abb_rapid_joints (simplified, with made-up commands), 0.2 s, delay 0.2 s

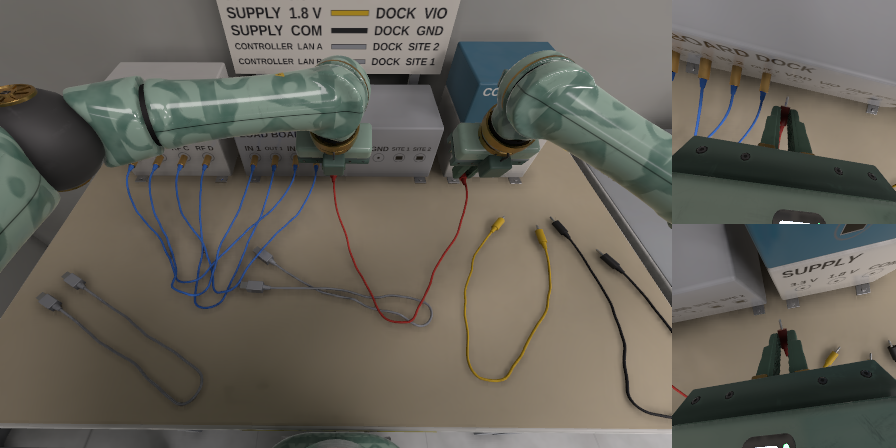R joints 68 44 -58 108 89 -110 87, 553 -227 88, 39 2 -92, 3 -100 -1, 11. L joints 92 11 -92 85 91 -98 106, 571 4 77, 40 1 -92, -1 -100 -2, 11. Torso joints 305. Base. Head 0 54. Camera 153 -1 471, 59 0 -80, 0 -100 0
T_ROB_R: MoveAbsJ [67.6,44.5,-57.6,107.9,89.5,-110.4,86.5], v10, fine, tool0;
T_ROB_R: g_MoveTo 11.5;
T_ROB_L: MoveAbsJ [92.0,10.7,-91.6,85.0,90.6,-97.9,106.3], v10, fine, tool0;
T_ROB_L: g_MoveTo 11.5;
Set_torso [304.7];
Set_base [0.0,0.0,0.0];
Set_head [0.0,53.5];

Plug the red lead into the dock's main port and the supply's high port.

T_ROB_R: MoveAbsJ [64.0,46.3,-55.2,101.1,84.5,-102.9,75.9], v150, fine, tool0;
T_ROB_R: g_MoveTo 0.0;
T_ROB_L: MoveAbsJ [90.2,8.3,-91.7,80.2,87.9,-95.5,104.6], v100, fine, tool0;
T_ROB_L: g_MoveTo 0.0;
Set_base [0.0,-0.1,0.0];
Set_head [0.0,53.4];
